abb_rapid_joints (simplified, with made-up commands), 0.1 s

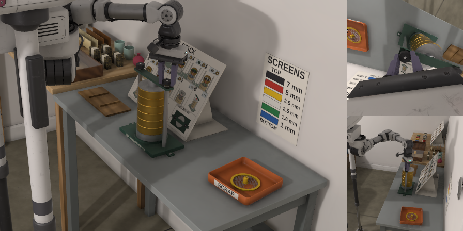R joints -66 94 80 122 82 96 92, 642 36 256, 0 0 -100, -51 86 0, 29. Torso joints 685. Base. Camera -330 -1236 959, 55 70 -46, 80 -60 5
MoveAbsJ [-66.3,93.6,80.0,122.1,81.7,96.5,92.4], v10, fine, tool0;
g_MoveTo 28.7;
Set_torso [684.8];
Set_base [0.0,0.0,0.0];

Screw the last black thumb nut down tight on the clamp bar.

MoveAbsJ [-65.9,92.5,79.1,121.9,82.0,97.8,120.3], v50, fine, tool0;
g_MoveTo 18.7;
Set_torso [683.8];
Set_base [-0.1,-0.2,0.0];
